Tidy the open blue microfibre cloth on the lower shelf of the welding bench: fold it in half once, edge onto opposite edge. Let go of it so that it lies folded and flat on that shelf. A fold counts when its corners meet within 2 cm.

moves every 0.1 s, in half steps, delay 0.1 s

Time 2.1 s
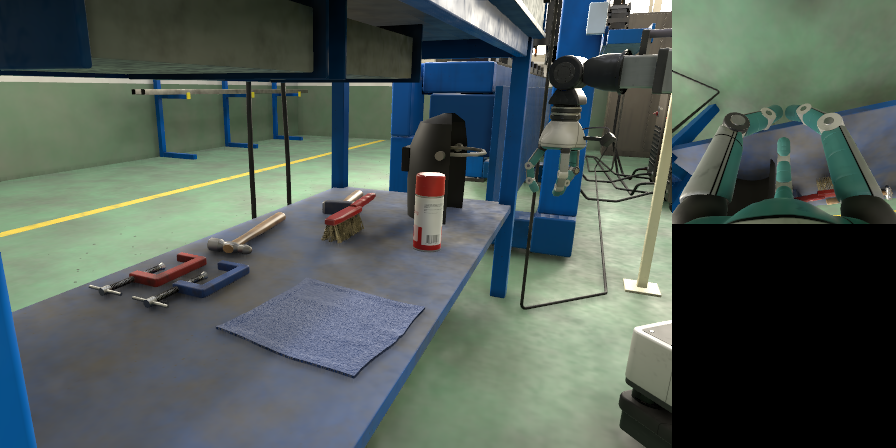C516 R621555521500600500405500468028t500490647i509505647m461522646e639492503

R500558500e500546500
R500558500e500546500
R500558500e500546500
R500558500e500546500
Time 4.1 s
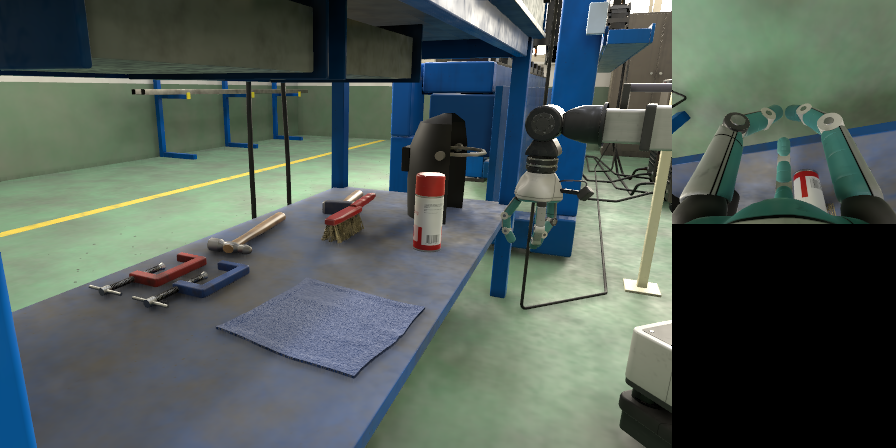C516 R601578498500600500406501466028t500490647i509505647m461522646e624517487

R430500411
R432500411500498502500
R432500409500496502500
R432500409
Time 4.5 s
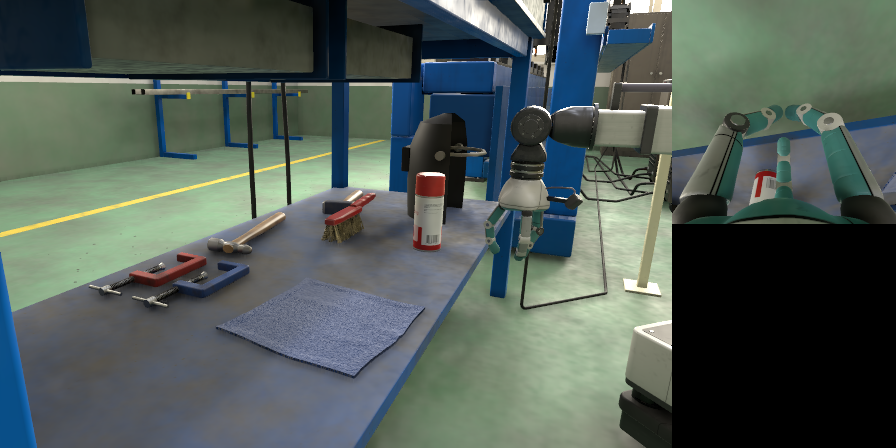C516 R587578480500600501407500464028t500490647i509505647m461522646e611517473

R430500411498498500500
R430500411498498500500
R430500411498496500500
R430500411
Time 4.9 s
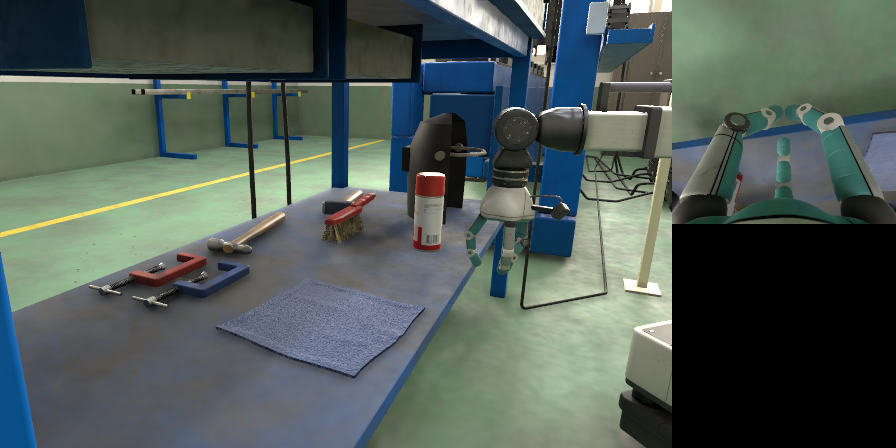C516 R573578461500600500407501462028t500490647i509505647m461522646e598517458

R427500414
R425500416498498502500
R423500418500496502500
R419500421500496500500
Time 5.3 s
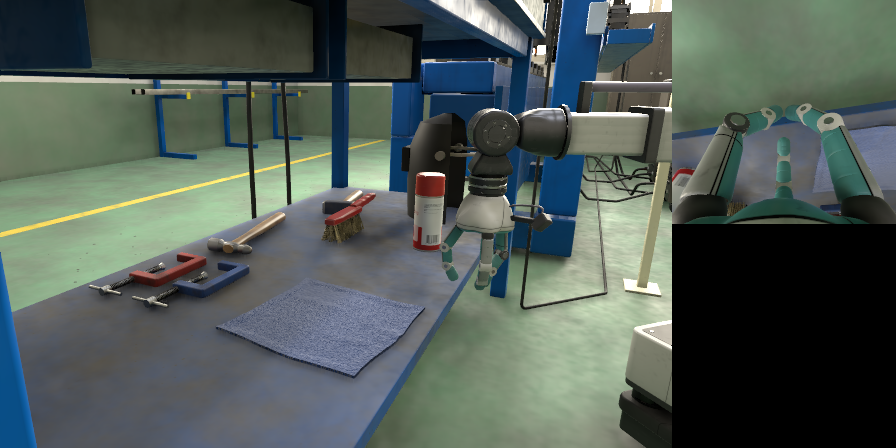C516 R557578443500600500408500460028t500490647i509505647m461522646e584517443

R416500424
R412500428498498500500
R411500432
R406500439498496500500
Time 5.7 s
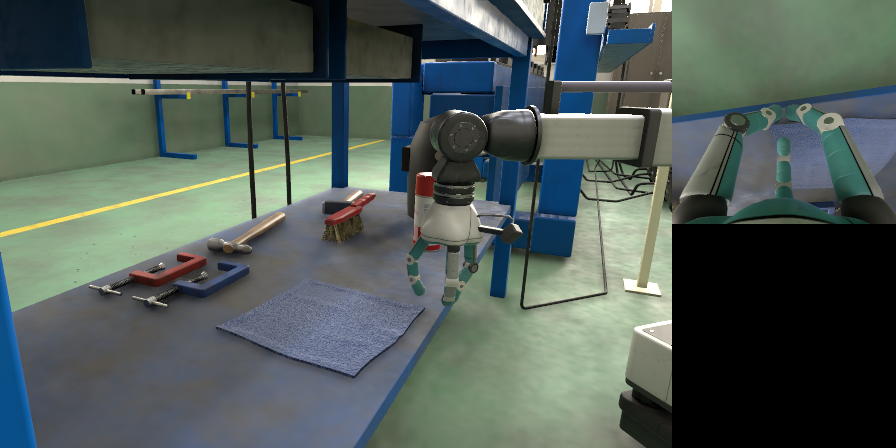C516 R540578428500600500409500459028t500490647i509505647m461522646e567517430

R405500443
R410500455500496502500
R422500463
R442500476
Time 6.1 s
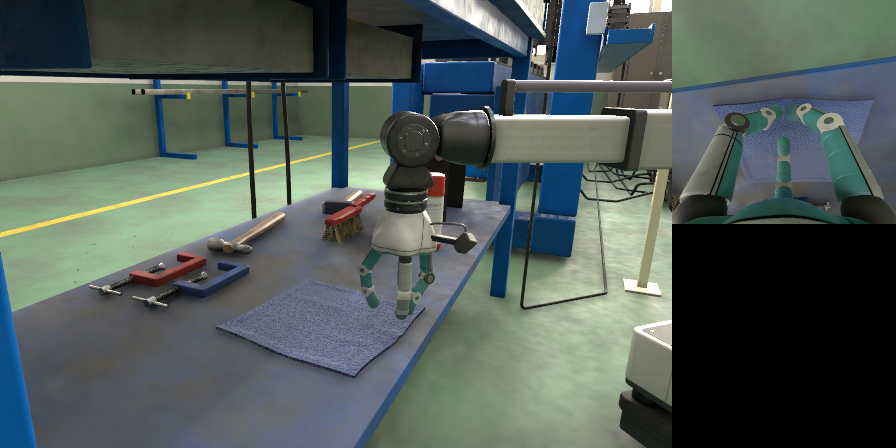C516 R521578417500600500410500456028t500490647i509505647m461522646e548517420

R464500487
R485500494
hold
R500500500
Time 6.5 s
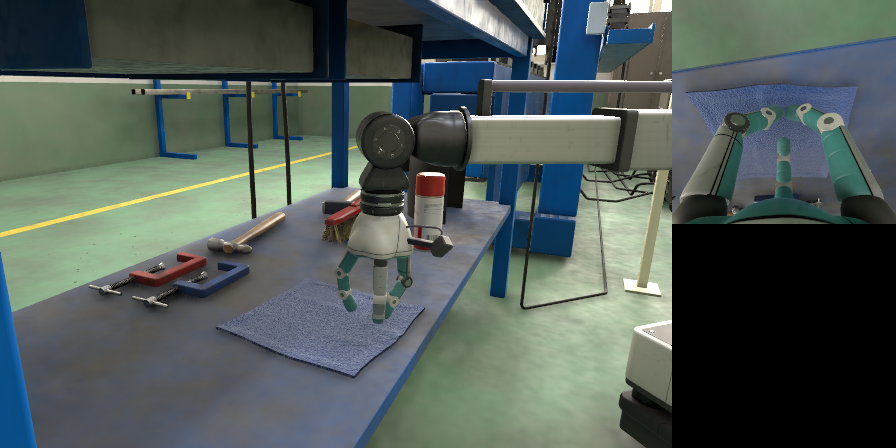C516 R514578414500600500410500456028t500490647i509505647m461522646e539517417

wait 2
R506500499
R514500500500498500500
R528500500500496500500
R535500501500496500500
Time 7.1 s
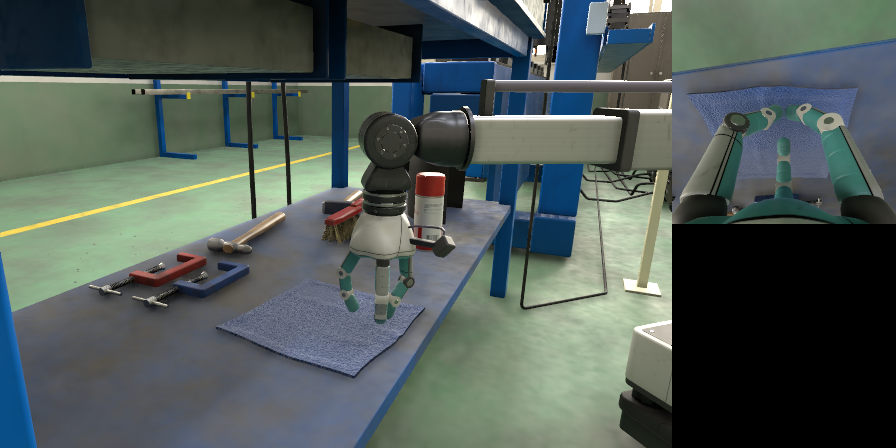C516 R515578414500600500410500456028t500490647i509505647m461522646e540517417

R530500500500496500500
R520500501
R510500501
hold
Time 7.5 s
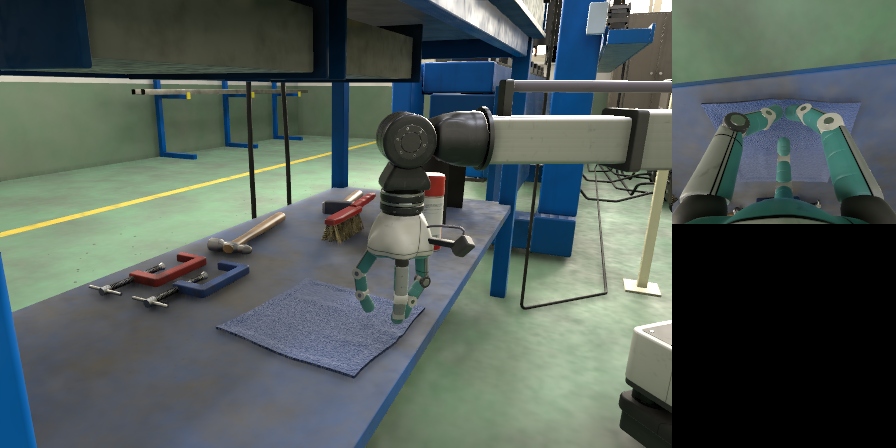C516 R521578415500600500411500454028t500490647i509505647m461522646e546517417

hold
R500502500
R502510500e498510500
R502526500e500526500
R500538500e498538500
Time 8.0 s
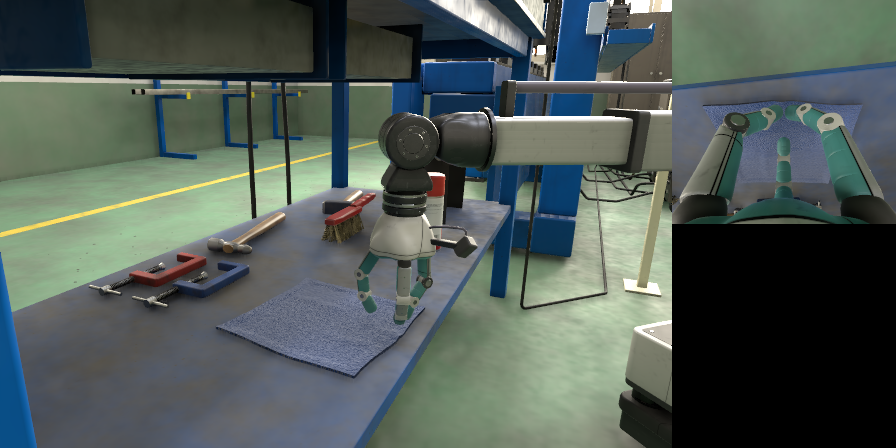C516 R522579415500600500411500454028t500490647i509505647m461522646e547517417

R498540500e498540500
R500530500e498530500
hold
hold
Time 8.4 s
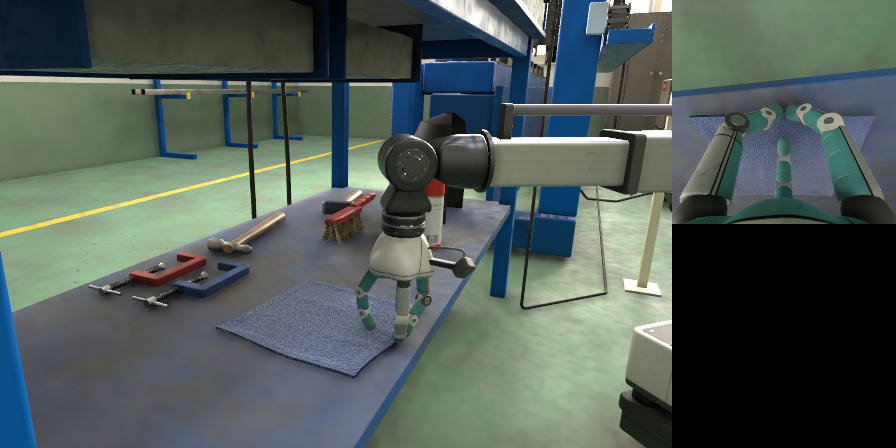C516 R522586415500600500411500454028t500490647i509505647m461522646e547525417

hold
hold
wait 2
R500502500
hold
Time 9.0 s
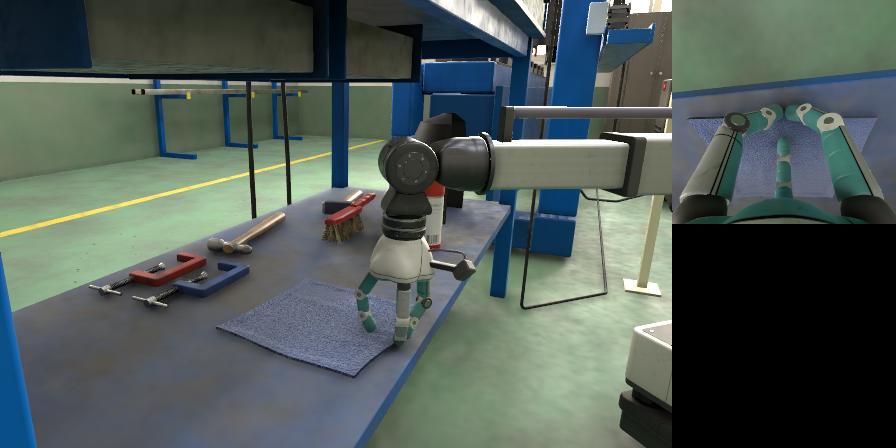C516 R522586415500600500411500454028t500490647i509505647m461522646e547525417

hold
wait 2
R500502500
R500504500
hold
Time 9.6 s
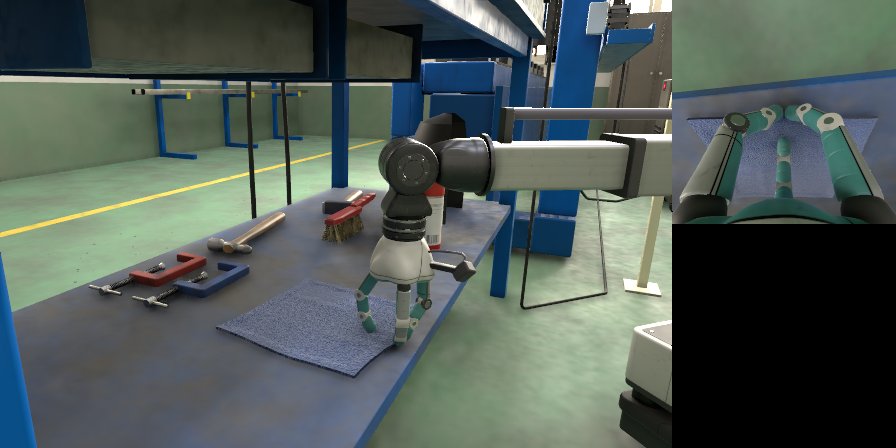C516 R522587415499600500411500454028t500490647i509505647m461522646e547525417

hold
hold
R498500500t500504500i497498500m503498501
R494500503t500505500i496498500m504498501
R494502503t500505500i496498500
